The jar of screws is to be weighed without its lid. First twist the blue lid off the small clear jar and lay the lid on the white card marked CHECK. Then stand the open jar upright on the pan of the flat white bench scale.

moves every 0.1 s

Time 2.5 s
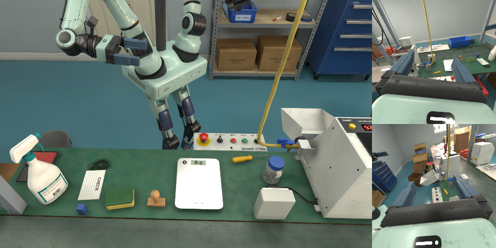C543 R464589427599511492492501400094e419544495 L551580499499507400405532503094e507554614

hold
hold
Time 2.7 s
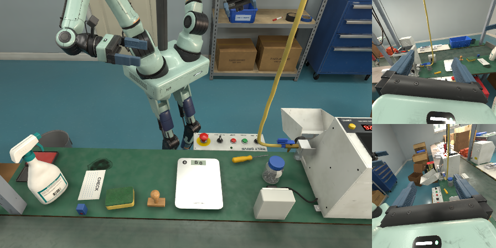C543 R465589427599512492492502400094e419543494 L552580499499507400405532503094e507554614

L498497502
R500498500
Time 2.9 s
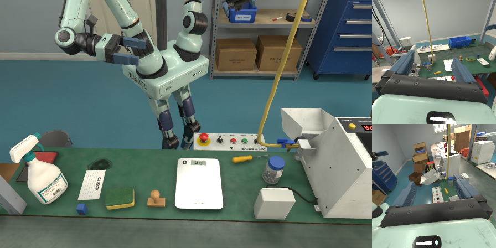C543 R463589428599512492492502400094e419543495 L551580500499507400405532503094e507554614

hold
hold
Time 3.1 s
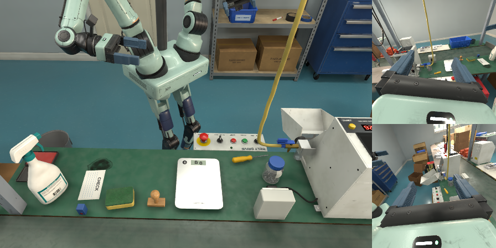C543 R464589427599512492492502400094e419543495 L552579499499507400405532503094e507554614

L507498489503500503500
L513499478506500506495
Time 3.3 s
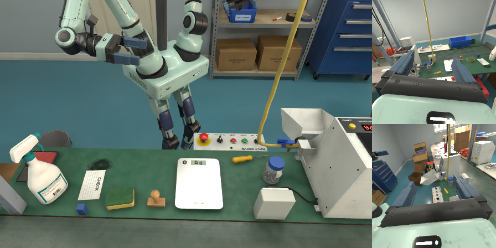C543 R464589427599512492492502400094e419543495 L552579499499507400405532503094e508553613

L513510463511500511500
L508524453515499514500
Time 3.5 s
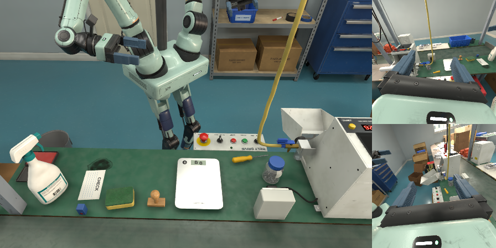C543 R464589428599512492492502400094e419543495 L555580494499512401404527505089e512550609

L504535446518498515500
L502536446519496514500
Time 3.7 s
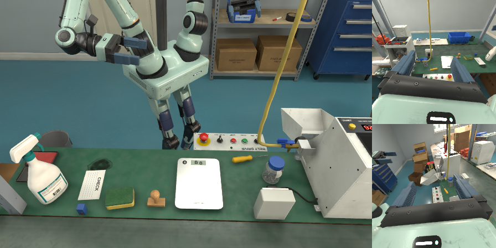C543 R464589427599512492492502400094e419543495 L555585486498521402402518506089e518547602

L502527459514497510500e525487459
L502515476508498506503e509491472
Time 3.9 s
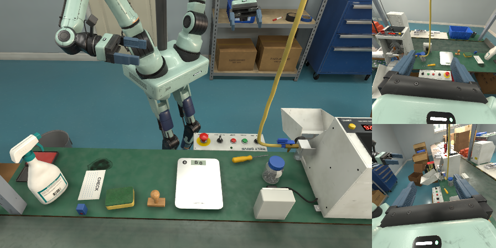C543 R464589427599512492492502400094e419543495 L556590478498530405401511506089e523544594

Le496493482
Le490494488
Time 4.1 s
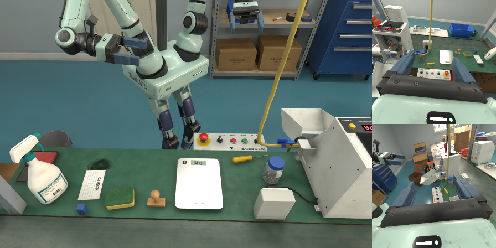C543 R464589427599512492492502400094e419543495 L556592475498533406401509505092e523543591

L500500500500499500495e488495489
Le487495490
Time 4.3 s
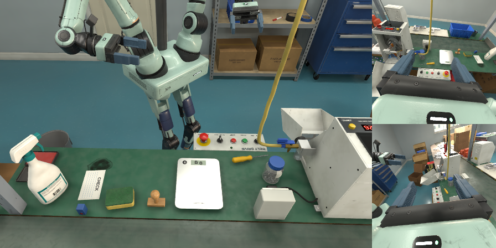C543 R464589427599512492492502400094e419543495 L556592475498533406400508505087e521542589

L500500499500500500500e487495489
L500500500e487495488
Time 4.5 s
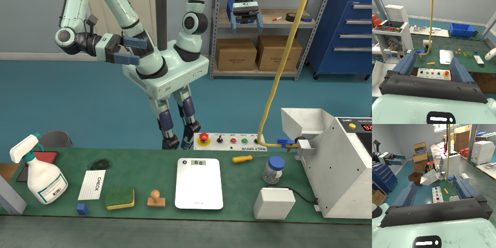C543 R464589427599512492492502400094e419543495 L556592475498533406400508505087e519542588

L500504494502499501500e494496486
L503516477508497503500e515497479
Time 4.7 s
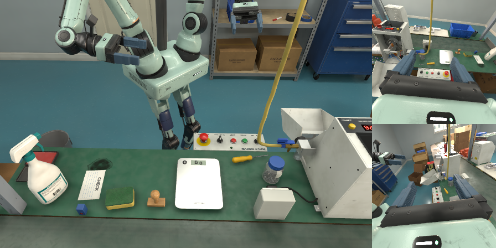C543 R464589427599512492492502400094e419543495 L556592475498533406400508505087e518541586

L507529458513494504500
L510539445516491503500
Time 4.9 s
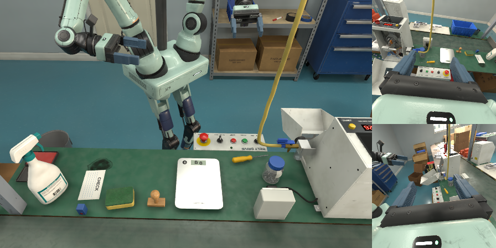C543 R464589428599512492492502400094e419543495 L557596470500539408400506503087e522541582

L511545441516489502500
L510547442514487499500e576523453
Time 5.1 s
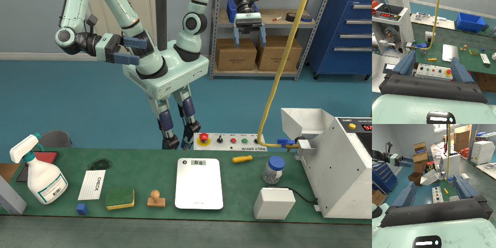C543 R464589427599512492492502400094e419543495 L559602461504547412400504498087e533542576

L510548443512487497500
L512549445509487495500
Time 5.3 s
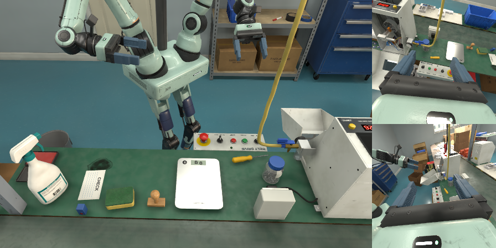C543 R464589427599512492492502400094e419543495 L560610452510554416400506492087e545546568

L512551447506488495500
L511555450503489495500
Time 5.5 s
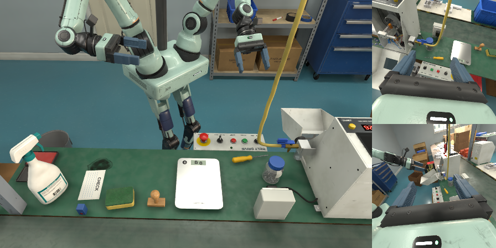C543 R464589427599512492492502400094e419543495 L562618444517557420401509486087e555553559

L510558453501489495500
L508561456499490496500
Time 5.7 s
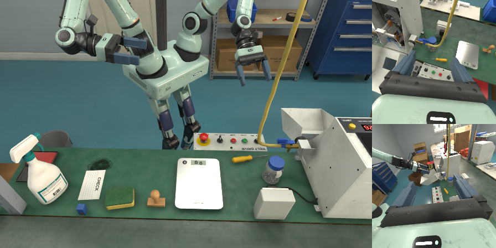C543 R464589427599512492492502400094e419543495 L564627436522558421403511480087e563561549

L507564459496491497500
L505568464494492499500
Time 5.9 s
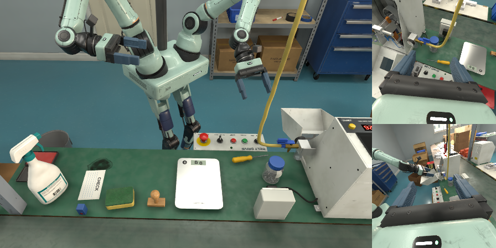C543 R464589427599512492492502400094e419543495 L565636429527556422404513475087e568570539

L504570469492493501500
L503571472490494503500
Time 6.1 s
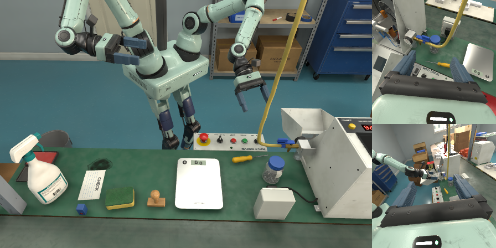C543 R464589427599512492492502400094e419543495 L566647424531554421405511471087e573581532

L504570473489495505500
L507567468488496505500
